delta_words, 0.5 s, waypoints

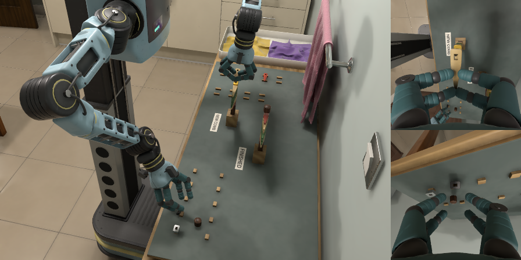R -29 906 716, 50 82 -28, 48 0 87, 33, tips 18 -25 131, 19 24 131, -19 25 131, -19 -25 131. L 145 737 1100, -10 99 2, 97 11 -23, 4, tips 19 10 108, 19 -10 108, -19 -7 109, -19 6 108. Base. Camera 976, 1 66 75, 100 -2 0

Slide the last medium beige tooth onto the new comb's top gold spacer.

R right 0 close 1t500501500i500499500m500499500r500500500 L left 2 down 5 away 1 tipaway 0 close 4t500498499i500504497m500501498r500498499 B500500500
